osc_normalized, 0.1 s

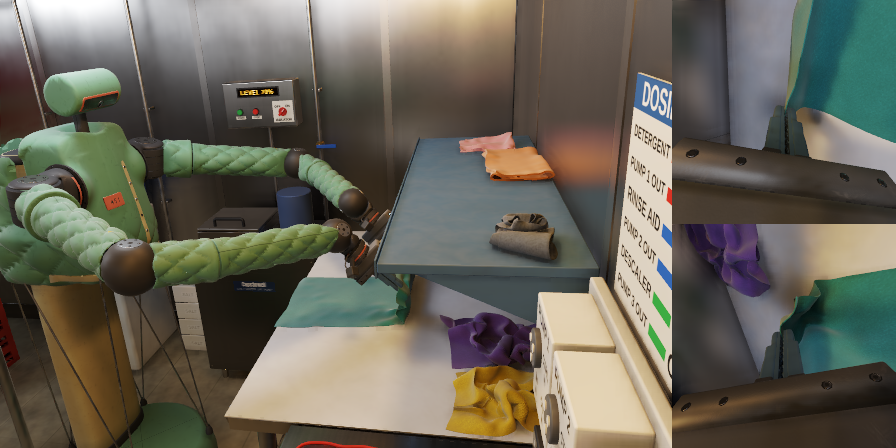R 1031 -78 996, 70 16 -69, -67 -15 -72, 2. L 1006 144 996, 72 -4 -69, -69 4 -72, 2. Base. Camera 1308 -1341 1646, -30 89 -34, 95 30 -8

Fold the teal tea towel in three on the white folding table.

[-0.061, -0.007, 0.001, 0.003, -0.019, 0.000, 1.00, -0.067, -0.014, 0.005, 0.003, -0.018, 0.002, 0.96, 0.000, 0.000, 0.000]
